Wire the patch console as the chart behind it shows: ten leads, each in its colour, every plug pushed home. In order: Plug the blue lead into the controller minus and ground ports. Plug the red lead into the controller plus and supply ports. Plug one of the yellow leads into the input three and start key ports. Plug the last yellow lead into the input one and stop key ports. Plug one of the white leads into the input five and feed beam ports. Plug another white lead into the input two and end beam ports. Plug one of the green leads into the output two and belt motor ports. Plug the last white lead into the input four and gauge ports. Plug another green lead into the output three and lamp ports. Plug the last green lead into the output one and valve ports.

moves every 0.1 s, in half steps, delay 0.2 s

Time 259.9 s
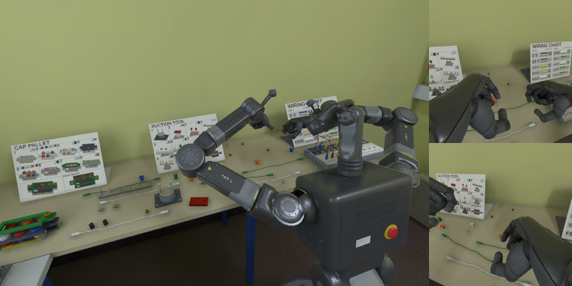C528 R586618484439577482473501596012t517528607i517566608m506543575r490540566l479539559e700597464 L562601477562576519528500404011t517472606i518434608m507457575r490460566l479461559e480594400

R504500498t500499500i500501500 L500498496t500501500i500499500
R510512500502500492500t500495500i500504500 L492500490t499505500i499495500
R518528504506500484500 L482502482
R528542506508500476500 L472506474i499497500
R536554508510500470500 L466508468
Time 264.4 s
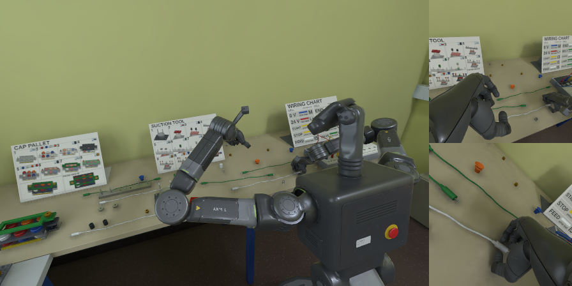C528 R610681490500600500473500596011t517529606i518565607m506544574r490540566l478539560e693611471 L533608453562576519528500404018t517476606i517429608m507457575r490460566l479461559e468611366

Rt500504501i500496501
hold
R502500498t500504500i500496500
Ri500495501
hold
Rt500502500i500495500
Rt500498499i500499499
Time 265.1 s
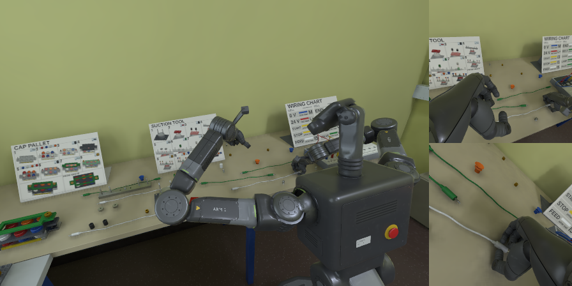C528 R610681490500600500473500596003t517534606i518560607m506544574r490540566l478539560e693611471 L533608453562576519528500404018t517476606i517429608m507457575r490460566l479461559e468611366

Rt500501498i500498498m500500498r500500499l500500499
Rt501503498i501497498m500500497r500500497l501500497
Rm500500497
Rt500504499m500500497r500500497l501501497
Ri500496500m500500497r500500497l501501497
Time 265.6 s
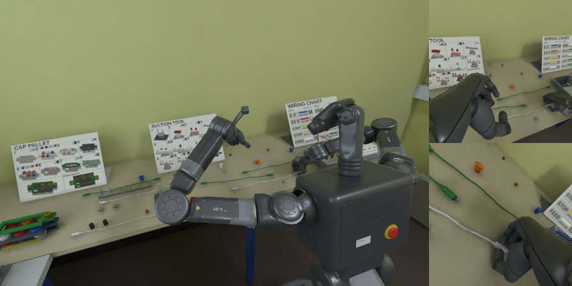C528 R610681490500600500473500596002t518534605i519557607m506544573r490540565l478539559e693611471 L533608453562576519528500404018t517476606i517429608m507457575r490460566l479461559e468611366

Rm500500497
Ri500496499m500500497r500500497l500500498
Rt501505498m500500497r500500497l500500498
Rm500500497l500500498
hold
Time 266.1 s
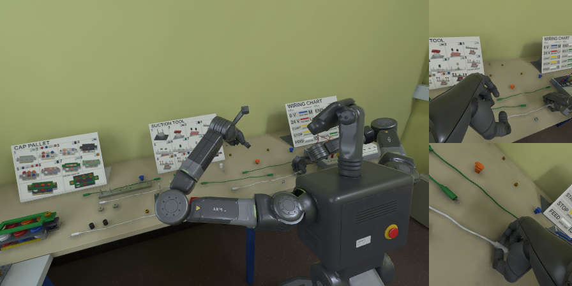C528 R610681490500600500473500596001t517534606i519557607m507544568r490540560l479540555e693611471 L533608453562576519528500404018t517476606i517429608m507457575r490460566l479461559e468611366

Rm500500497r500501498l500501498
hold
hold
R502494498m500501499r499501499l500501499 L506498506
R502486498 L508500512
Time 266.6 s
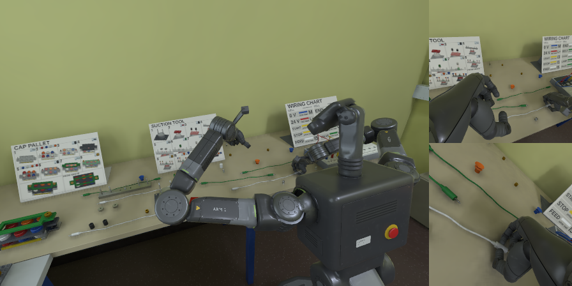C528 R610681490500600500473500596001t518535606i519557607m507544564r490541557l478541551e693611471 L533608453562576519528500404018t517476606i517429608m507457575r490460566l479461559e468611366

R502476500 L512502520
R502468500r500502499 L512502522
R500452500500500502500 L512502524
R500434498498500506500 L512504524500502500500
R502412498496500512500 L512504526
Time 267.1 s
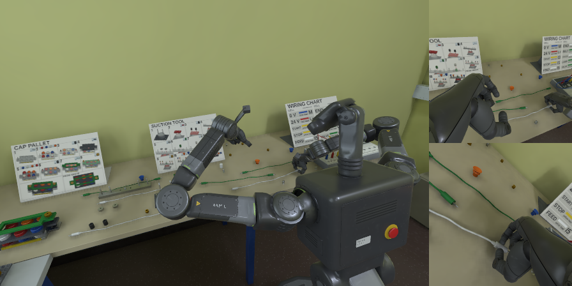C528 R610676490500600500473500596001t518535606i519557607m507545563r490542556l478542551e694609471 L535609458562576518528500404018t517476606i517429608m507457575r490460566l479461559e468610370

R504396500494500516500e536462470 L514506526
R504386500494500516500e532462468 L514506524
R502384500496500516500e530466470 L512506524
R502388500496500516500e522472474 L510508524e506492520
R500386500494500516500e520474476 L512508524
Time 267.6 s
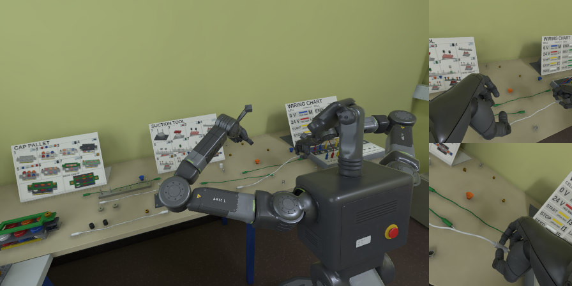C528 R610651490488599496473500596001t518535606i519557607m507545563r490543555l478542551e701601464 L538611464562576518527500404018t517476606i517429608m507457575r490460566l479461559e469609376

R502386500494500516500e514476480 L512506522
R502386498494500516500e510476482 L512510522
R502386498494500516500e504474484 L512510524
R498388500494498516500e498476490 L510512524
R494388502496500516500e490474494 L510508524
